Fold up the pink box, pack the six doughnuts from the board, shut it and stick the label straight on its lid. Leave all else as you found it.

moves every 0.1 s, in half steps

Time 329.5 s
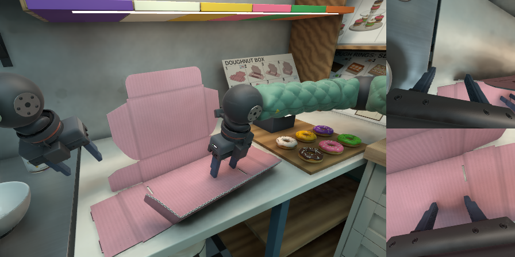C524 R516582373483596522582501557060e638545417 L427565350505590544590477537066e391511212

L496506499490484500500
L498504499493490500500
L501500498
hold
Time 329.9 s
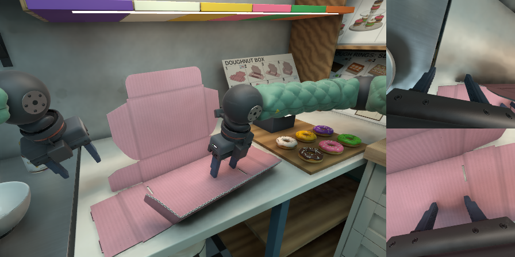C524 R516582373483596522582501557060e638545417 L427566350502592540586479546066e391510215

hold
L503498499
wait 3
L503500502
hold
L503498499
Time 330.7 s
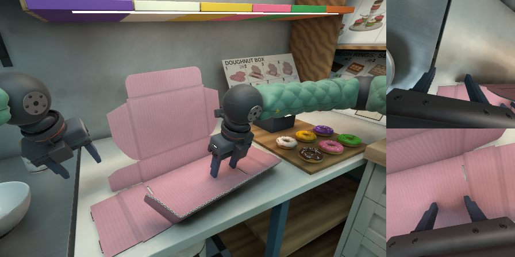C524 R516582373483596522582501557060e638545417 L427566350502592540587479545066e391510215

hold
hold
L505504506500498500500
L508512513
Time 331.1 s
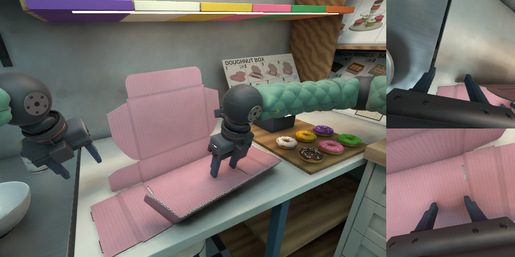C524 R516582373483596522582501557060e638545417 L427567350502592540586479546066e391510215

L512522521
L513530526502498501500
L515536525
L517538517500498500500
